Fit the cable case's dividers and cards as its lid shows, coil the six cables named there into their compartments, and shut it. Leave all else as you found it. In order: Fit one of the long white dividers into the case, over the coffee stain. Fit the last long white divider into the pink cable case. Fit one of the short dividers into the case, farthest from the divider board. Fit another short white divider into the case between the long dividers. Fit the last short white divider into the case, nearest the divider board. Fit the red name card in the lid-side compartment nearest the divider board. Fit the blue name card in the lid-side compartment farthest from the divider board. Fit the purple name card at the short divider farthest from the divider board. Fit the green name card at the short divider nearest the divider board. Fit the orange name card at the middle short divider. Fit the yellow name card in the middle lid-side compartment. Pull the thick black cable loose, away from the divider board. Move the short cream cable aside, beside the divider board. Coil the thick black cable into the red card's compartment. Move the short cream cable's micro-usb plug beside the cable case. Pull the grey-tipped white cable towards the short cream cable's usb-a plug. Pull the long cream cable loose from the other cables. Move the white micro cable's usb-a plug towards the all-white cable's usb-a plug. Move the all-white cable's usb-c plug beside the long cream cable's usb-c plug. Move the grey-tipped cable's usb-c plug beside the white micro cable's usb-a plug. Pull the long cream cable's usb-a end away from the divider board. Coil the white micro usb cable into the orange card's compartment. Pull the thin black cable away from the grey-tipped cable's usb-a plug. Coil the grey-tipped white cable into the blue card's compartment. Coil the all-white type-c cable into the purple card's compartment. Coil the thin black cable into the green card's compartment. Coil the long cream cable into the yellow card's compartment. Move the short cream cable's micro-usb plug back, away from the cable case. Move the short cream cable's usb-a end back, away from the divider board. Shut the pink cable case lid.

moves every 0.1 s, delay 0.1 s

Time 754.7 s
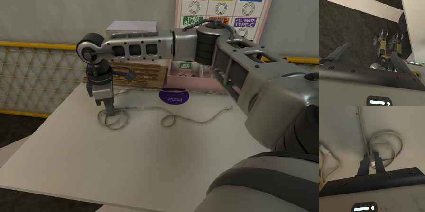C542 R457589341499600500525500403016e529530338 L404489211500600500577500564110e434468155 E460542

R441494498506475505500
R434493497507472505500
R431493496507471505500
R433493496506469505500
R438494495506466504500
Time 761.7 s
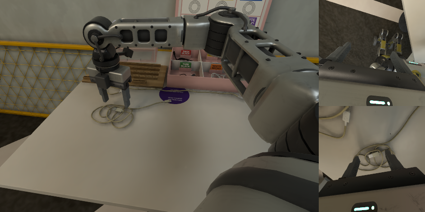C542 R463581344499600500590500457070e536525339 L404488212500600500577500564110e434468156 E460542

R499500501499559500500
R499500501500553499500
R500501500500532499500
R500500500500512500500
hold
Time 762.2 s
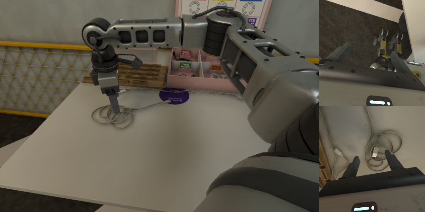C542 R463582344500600500521500402070e535525339 L404489212500600500577500564110e434468155 E460542

hold
R501508499500499500485
R502515498
R502517498
R502514500
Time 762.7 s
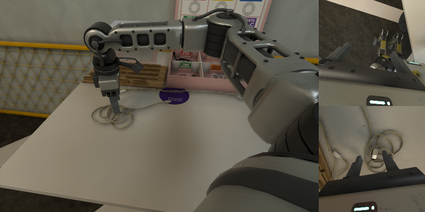C542 R463585344500600500520500402055e535526339 L404489212500600500577500564110e434468155 E460542

R507509501
R513504502
R515501503
R513501503
R508501502
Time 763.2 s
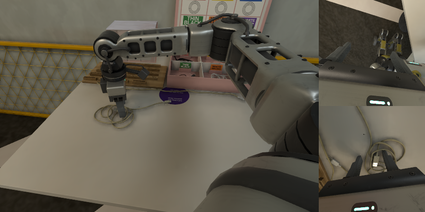C542 R468589344500600500520500402055e540528339 L404489212500600500577500564110e434468155 E460542

R504500501500500499460
R501500500500500499460
R500500500500500500460
R500500500500500500490
R500500500500500500493
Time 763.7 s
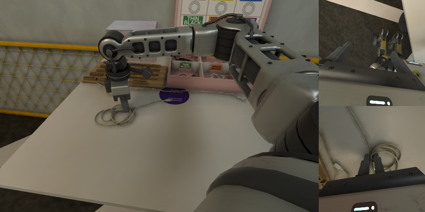C542 R470589345500600500520500402014e542528339 L404489212500600500577500564110e434468155 E460542

R499500500500500500493
hold
hold
hold
hold
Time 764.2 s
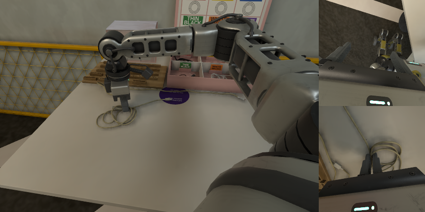C542 R470589345500600500519500402007e542528339 L404489212500600500577500564110e434468155 E460542

hold
hold
hold
hold
hold
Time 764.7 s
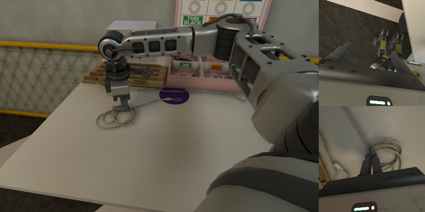C542 R470589345500600500519500402007e542528339 L404489212500600500577500564110e434468155 E460542

hold
hold
hold
hold
hold
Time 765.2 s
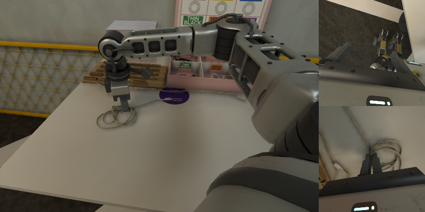C542 R470589345500600500519500402007e542528339 L404489212500600500577500564110e434468155 E460542

hold
hold
hold
hold
hold
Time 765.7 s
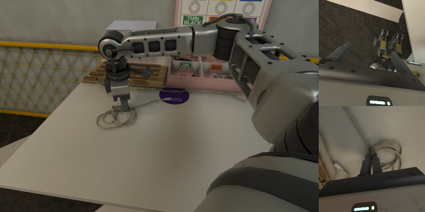C542 R470589345500600500519500402007e542528339 L404489212500600500577500564110e434468155 E460542

hold
hold
hold
hold
hold
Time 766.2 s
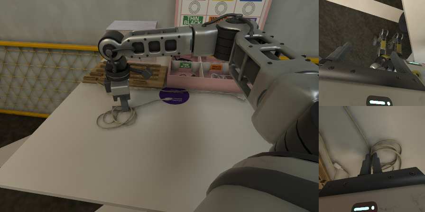C542 R470589345500600500519500402007e542528339 L404489212500600500577500564110e434468155 E460542

hold
hold
hold
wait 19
R500498500
R500488500
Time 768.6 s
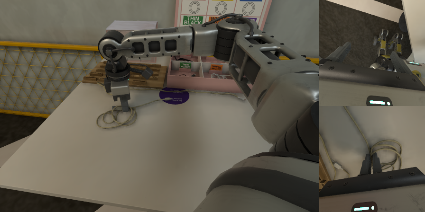C542 R470589345500600500519500402007e542528339 L404489212500600500577500564110e434468155 E460542

R501477500
R502470500500498500500
R504467501500495500500
R509461502500487500500e507482498
R515455502500479500500
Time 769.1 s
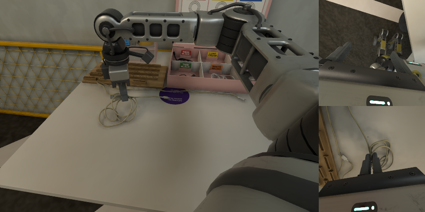C542 R471575345500600500525500403007e543524339 L404489212500600500577500564110e434468155 E460542

R521452502500474499500
R525453503501472499500
R530455504504473498500
R534458506507474497500
R538462507509475496500e529481489
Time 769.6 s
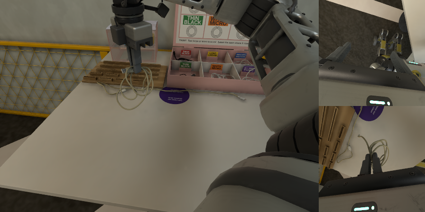C542 R484550347501600504566503425007e552514337 L404488212500600500577500564110e434468156 E460542

R539467507510477496500e532479486
R532474505509482496500e527486488
R522483504507488497500e519492491
R511492503503494498500e510496495
R504497501
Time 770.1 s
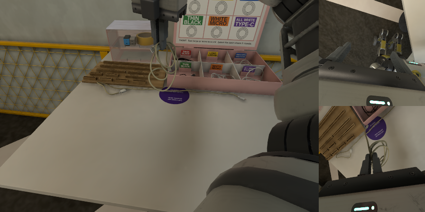C542 R500536350503598520587507451007e565507331 L404488212500600500577500564110e434468156 E460542

hold
hold
hold
hold
R500500500500499501500
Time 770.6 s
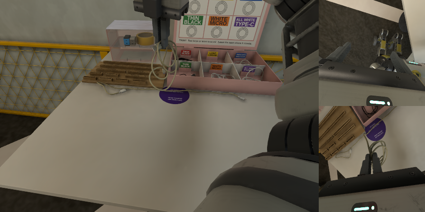C542 R501536350504598520587507451007e566506330 L404488212500600500577500564110e434468156 E460542

hold
hold
hold
hold
hold
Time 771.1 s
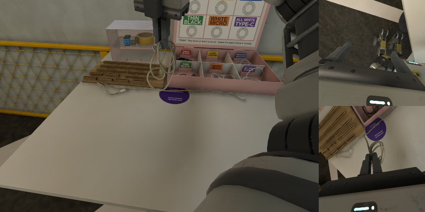C542 R501536350503598520587507452007e566507330 L404488212500600500577500564110e434468156 E460542

hold
hold
hold
hold
hold
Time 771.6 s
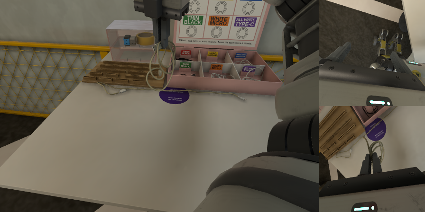C542 R501536350503598520587507452007e566507330 L404488212500600500577500564110e434468156 E460542

hold
hold
hold
hold
hold
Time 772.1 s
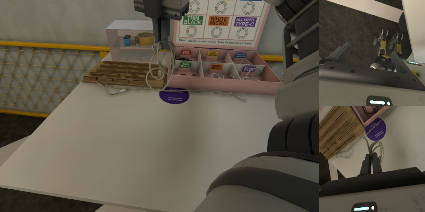C542 R501536350503598520587507452007e566507330 L404488212500600500577500564110e434468156 E460542

hold
hold
hold
R509497511504497498500
R520495523508493496500
R531492534512490494500
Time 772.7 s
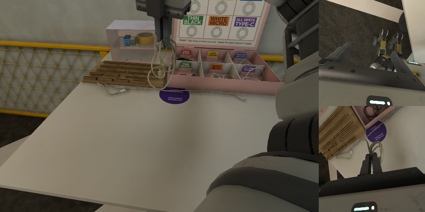C542 R503535353504597524589507455007e567507330 L404488212500600500577500564110e434468156 E460542

R537490542516488492500
R539488546517487491500
R540488547517487491500
R540490546516488492500
R540492545513490493500
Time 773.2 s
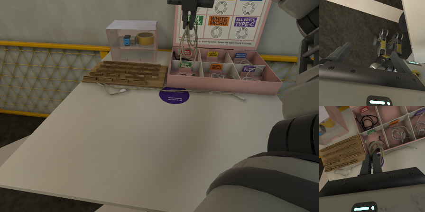C542 R523530376509586551597503477007e578513326 L404488212500600500577500564110e434468156 E460542

R538496542509493495500
R536499539506495497500
R536501537e511505492
R536503536
R535504535
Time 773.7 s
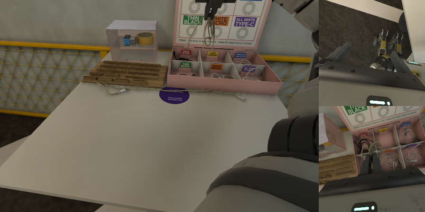C542 R543529397509578562599499486007e586519322 L404488212500600500577500564110e434468156 E460542

R534506534
R529504529500499500500
R523502524
R516501518
R512500513
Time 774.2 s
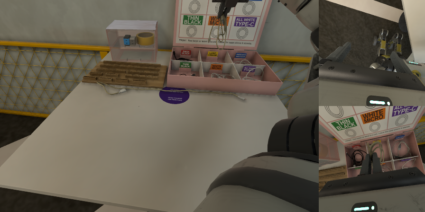C542 R559531412509579561599499487007e586519322 L404488212500600500577500564110e434468156 E460542

R507499507
hold
hold
hold
hold
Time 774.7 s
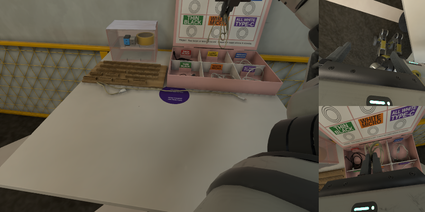C542 R561531415509578562599499487007e585519323 L404488212500600500577500564110e434468156 E460542

hold
hold
hold
hold
R508505502500509507500
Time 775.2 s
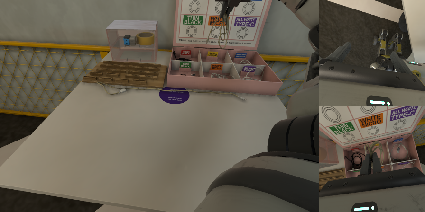C542 R561531415509578562599499487007e585519323 L404488212500600500577500564110e434468156 E460542

R516511505500518514500
R520517506500523518500
R519520505500524518500
R515525504498520515500
R510528504497515511500
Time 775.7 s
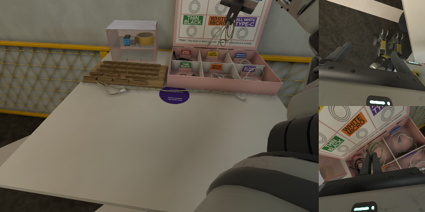C542 R569538417509581558586523454007e587521322 L404488212500600500577500564110e434468156 E460542

R506530503496509507500
R503530503496504504500
R502527503496501501500
R500523503497499500500
R499513501
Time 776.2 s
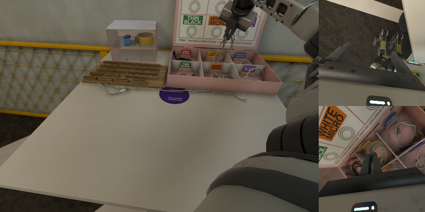C542 R572553419507586551578527443007e586523323 L404488212500600500577500564110e434468156 E460542

R500504500
hold
hold
hold
hold
R499501500499499499500
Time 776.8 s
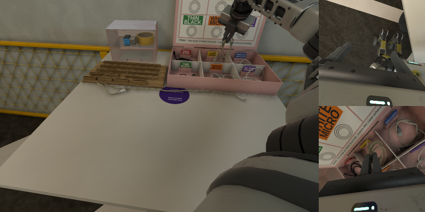C542 R572556419507586551578527444007e586523323 L404488212500600500577500564110e434468156 E460542

R494509502497494496500
R489518504496489494500
R486523505495486493500e488496508
R484524504494485492500
R483523504494485493500
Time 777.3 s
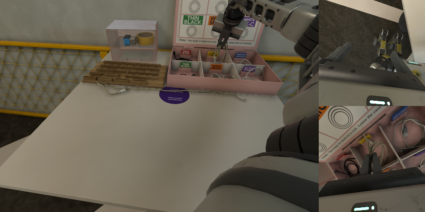C542 R567563421507588546588516456007e582523325 L404488212500600500577500564110e434468156 E460542

R484524504494485493500
R486523504495487494500
R488523503495489496500
R491522502495491497500
R494521501495492498500
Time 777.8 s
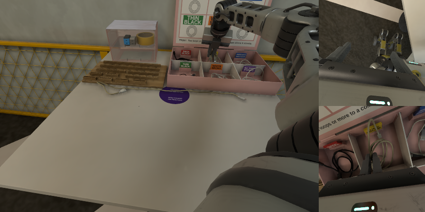C542 R559576423506592539597503477007e573523331 L404488212500600500577500564110e434468156 E460542

R495519500496494498500
R497516500497495498519
R498510500498497499500
hold
hold
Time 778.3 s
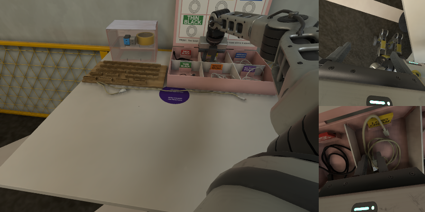C542 R557584423506594534599499486026e568526333 L404488212500600500577500564110e434468156 E460542

hold
hold
R500498499
R500490495501500500500
R501482490503500499500
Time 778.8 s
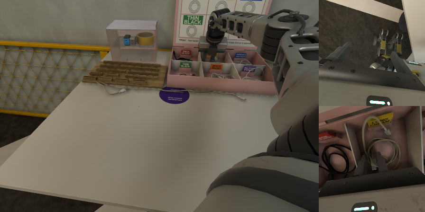C542 R557583422506594534599499486026e568526333 L404488212500600500577500564110e434468156 E460542

R502477486505500499500
R502475485505500499500
R505472484505500500500
R507471483505500500500
R508475485505500499500
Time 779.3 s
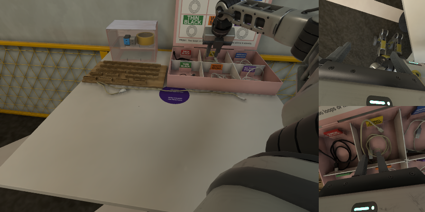C542 R559570415507590542599499486026e581524326 L404488212500600500577500564110e434468156 E460542

R506482489504500499500
R503490495
hold
hold
R500501500
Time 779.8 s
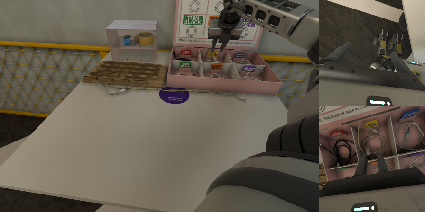C542 R561563411508588546599499486026e588525321 L404488212500600500577500564110e434468156 E460542

R500501501500500500496
R498503509501502501500
R496504518501504503500
R494506524501506504500
R494506526502507504500
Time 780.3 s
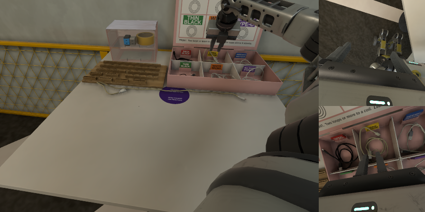C542 R560564416507588547598502482022e585524323 L404488212500600500577500564110e434468156 E460542

R494506526503507504500
R494506526503507504500
R495505523502506503500
R496504518501505502500
R498502510
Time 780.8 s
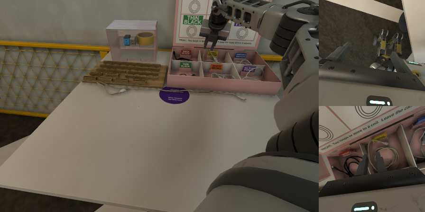C542 R557567429507587549595509470022e572522331 L404488212500600500577500564110e434468156 E460542

hold
R500500500501500500500
hold
hold
R500506504500501501500
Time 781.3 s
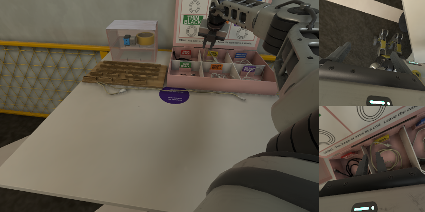C542 R557568431507587550595510469022e568523333 L404488212500600500577500564110e434468156 E460542

R500512508500502502500
R500514509500502501500
R500513507
R500511506500501500500
R500509505
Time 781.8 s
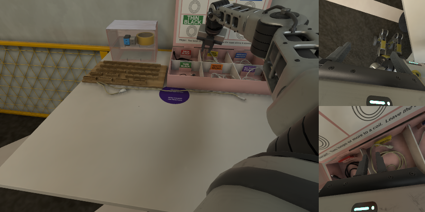C542 R557574434507587549594511467022e563525335 L404488212500600500577500564110e434468156 E460542

R500505503
R500502501500500500478
hold
hold
hold
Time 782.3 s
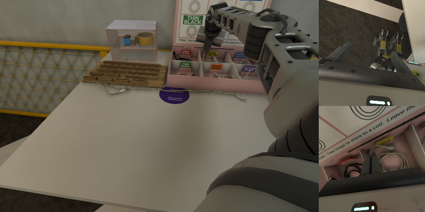C542 R557576435507587549593511466003e559526336 L404488212500600500577500564110e434468156 E460542

R501501499500501501500
R504508494497509506500
R506515490494518510500
R505518490493520511500
R504517492494517509516
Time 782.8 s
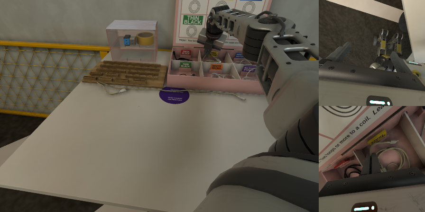C542 R558580433506590543585518450003e559527336 L404488212500600500577500564110e434468156 E460542

R503510495496510505500
R501504498499504502500
hold
hold
hold
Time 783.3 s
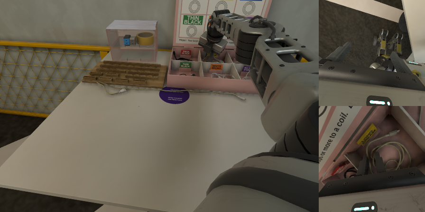C542 R559583431505592539576521439019e556530337 L404488212500600500577500564110e434468156 E460542

hold
hold
R500498499500499500500
R500488496500496498500
R500478491500493496500
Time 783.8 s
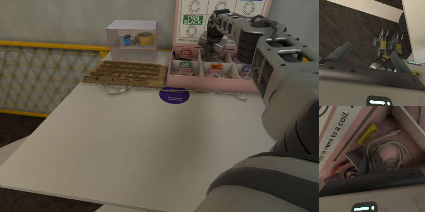C542 R559583430505592539577521440019e556529337 L404488212500600500577500564110e434468156 E460542

R500472486501490495500e536481488
R500471483502488495500e538483484
R500470477502485493500
R500470473503484492500
R500474475503486493500
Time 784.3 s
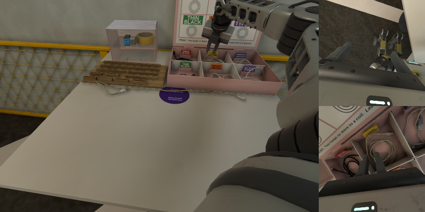C542 R559567421506590543590513459019e575522330 L404488212500600500577500564110e434468156 E460542

R500481481502489494500
R499490490501493496500
hold
R500500500
hold
R500500498499499500507
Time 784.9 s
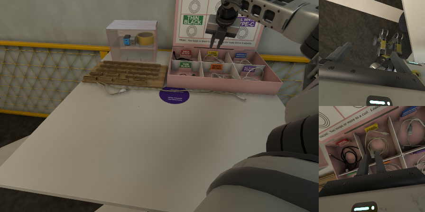C542 R559561415507588547596507472019e585523324 L404488212500600500577500564110e434468156 E460542

R503498486497495499500
R508496471495489498500
R513494456492483497500
R516494446490478496500
R518497441489474495500
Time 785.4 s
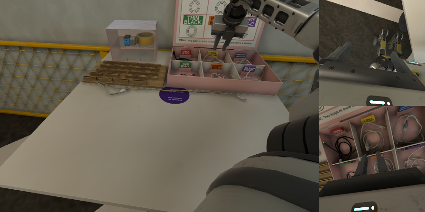C542 R562559404503591541599503486026e592526318 L404488212500600500577500564110e434468156 E460542

R519502440489470496500
R520508441491466496500
R521514442492463497500e519530464
R522519442492462498500e517524462
R521522446493463498500e518510457
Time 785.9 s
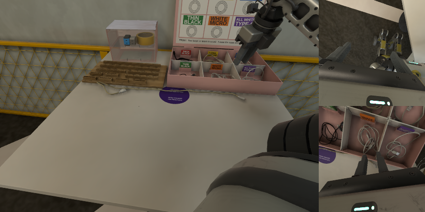C542 R573561373492597524591497541026e604539301 L404488212500600500577500564110e434468156 E460542

R516528459495472498500e516497461
R510534474496482499500e511495470
R504533488497491500500e505500483
R502526496
R500514500
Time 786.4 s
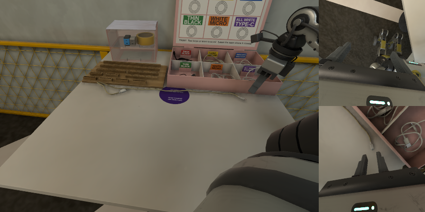C542 R579576354487598511565500576026e611541283 L404488212500600500577500564110e434468156 E460542

R500505500
hold
hold
R497505504501500500500
R493510508
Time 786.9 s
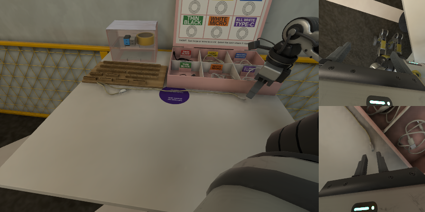C542 R579580354486598511565501576026e611542282 L404488212500600500577500564110e434468155 E460542

R492513509
R493513508
R496512504
R499510501
R500506500
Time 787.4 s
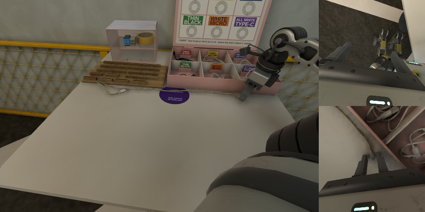C542 R576587358486598511565500576026e611541285 L404488212500600500577500564110e434468155 E460542

R500502500501500500474
R500500500
R500500500500500500500
hold
R500499500
